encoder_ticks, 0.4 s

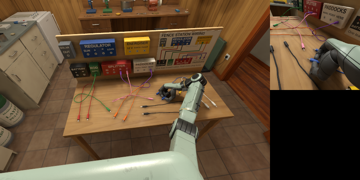R joints -54 47 53 45 -103 -50, 305 583 -3, -37 -23 -90, -53 85 0, 1, tips 23 40 128, 25 68 130, 8 52 89, -13 48 80. Torso joints 564. Base. Head 83 48. Camera 39 77 682, 8 66 -74, 99 -12 0
1431,2588,2648,2558,879,1482,1,23,40,128,25,68,130,8,52,89,-13,48,80,564,0,0,2048,2994,2595

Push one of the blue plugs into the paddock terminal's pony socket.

1431,2588,2655,2559,874,1487,0,23,46,125,26,63,128,8,52,82,-13,49,74,564,0,0,2048,2994,2595
